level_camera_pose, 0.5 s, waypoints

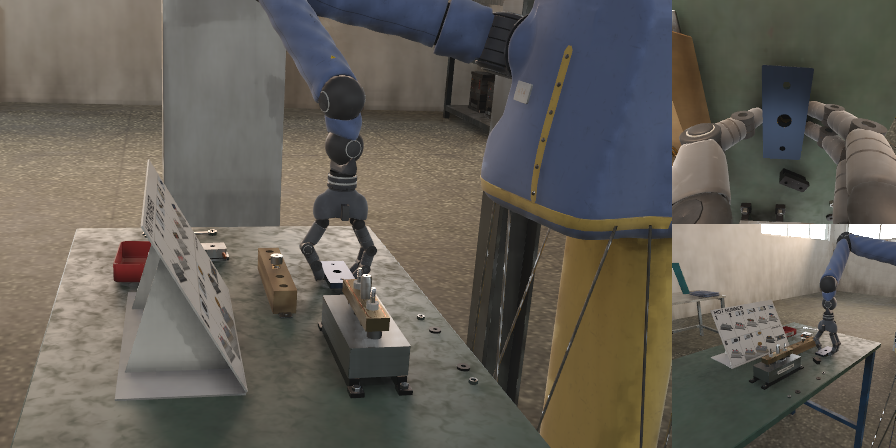R 33 580 1608, 0 100 -1, 98 0 20, 52, tips 0 -37 176, 15 37 178, -15 37 177. Base. Camera 604, 2 29 96, 100 -5 0
R508645652500600499598500520052t500500500i500500500m500500500 B500500500

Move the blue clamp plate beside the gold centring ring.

R508646652500600499598500520073t500491500i500512500m500512500
